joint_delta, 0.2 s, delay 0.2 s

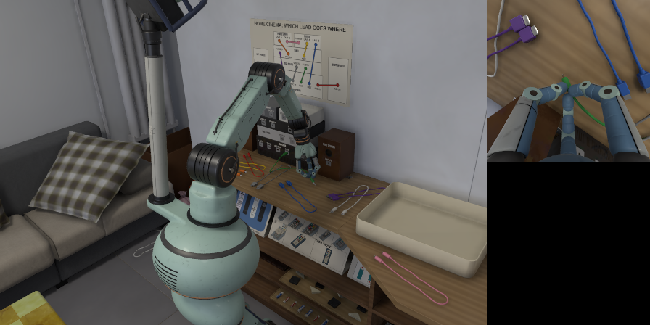R joints -12 48 85 -23 43 -65, 546 62 51, 2 -24 -97, -7 97 -24, 3, tips 0 -11 146, 8 3 138, -8 3 137. Torso joints 277. Base. Camera -716 -866 923, 61 65 -45, 70 -71 -7

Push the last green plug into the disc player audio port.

R497492502497510498497t500504497i488497492m512497492 B500500500
